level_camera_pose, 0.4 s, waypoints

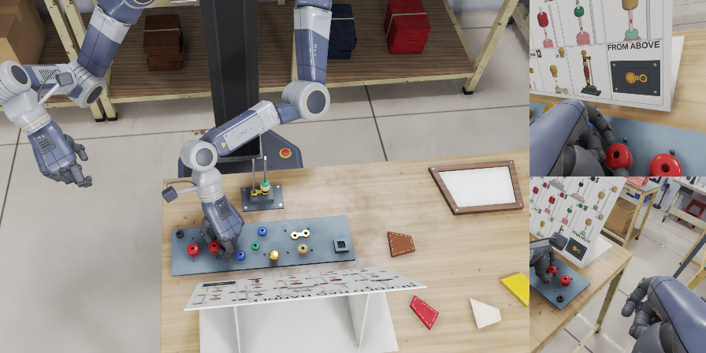R -377 898 609, 33 94 12, 35 0 -94, 27, tips 16 18 107, 16 76 107, 6 44 74, -10 40 66, -21 39 59. L -116 1089 516, -21 96 -21, -71 0 70, 13, tips 17 -26 106, 18 -66 107, 7 -43 72, -10 -40 64, -21 -39 57. Base. Camera 1101, 0 83 55, 100 0 0
R406725402533594512535500406027t500500500i500500500m500500500r500500500l500500500 L471772379479596479429500570013t500500500i500500500m500500500r500500500l500500500 B500500500

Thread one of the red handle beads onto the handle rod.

R406724402533594512535500406028i499500500m500500499r500500499l501500499 L471772379479596479429500570009t500497499i500504499m500500495r500500495l501499497
